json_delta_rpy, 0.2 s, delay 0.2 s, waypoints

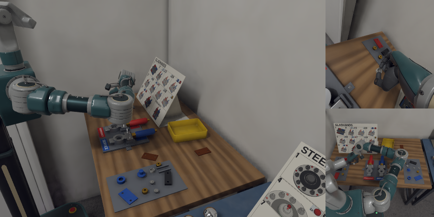R 474 20 946, 1 0 -100, -18 98 0, 6, tips 18 31 107, 18 61 108, 6 44 67, -10 41 60, -21 40 54. Base. Camera 51 -1087 1530, 49 74 -46, 83 -56 -1

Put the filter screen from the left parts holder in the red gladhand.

{"arm": {"position": {"x": -52.1, "y": -92.5, "z": 10.1}, "rotation": {"roll": -0.2, "pitch": 0.4, "yaw": 0.6}, "grip": 0.01, "thumb": {"thumb_x": 0.4, "thumb_y": 2.7, "thumb_z": -1.3}, "index": {"index_x": 0.9, "index_y": -4.0, "index_z": -1.7}, "middle": {"middle_x": 0.0, "middle_y": 0.5, "middle_z": -0.3}, "ring": {"ring_x": 0.6, "ring_y": 0.0, "ring_z": 0.4}, "little": {"little_x": 0.6, "little_y": -0.5, "little_z": 0.7}}, "base": {"forward": 0.0, "left": 0.1, "turn_left": 0.0}}
